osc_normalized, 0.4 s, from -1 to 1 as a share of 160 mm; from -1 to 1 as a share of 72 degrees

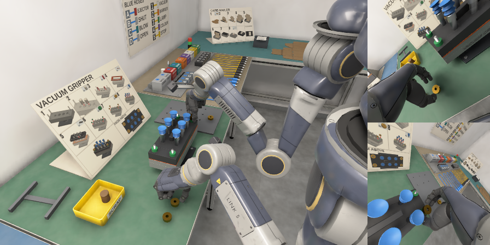R 449 -278 935, 0 0 -100, 56 -83 0, 34, tips 14 23 124, 23 72 125, 6 72 125, -9 40 62, -22 40 56. L 390 15 845, 0 0 -100, -100 0 0, 37, tips 15 -21 125, 24 -73 126, 6 -73 126, -10 -40 66, -22 -39 59. Base. Camera 194 401 1411, 32 -75 -57, -92 -40 0

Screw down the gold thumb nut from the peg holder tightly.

[-0.003, -0.005, -0.003, 0.000, 0.004, 0.458, 0.26, 0.004, -0.007, 0.006, 0.000, 0.000, 0.000, 0.000, 0.000, 0.000, 0.000, -0.002, 0.019, 0.005, -0.007, 0.021, -0.002, -0.001, 0.001, 0.000, 0.000, 0.000, 0.23, 0.000, 0.000, 0.000, 0.000, 0.000, 0.000, 0.000, 0.000, 0.000, 0.000, 0.000, 0.000, 0.000, 0.000, 0.000, 0.000, 0.000, 0.000]
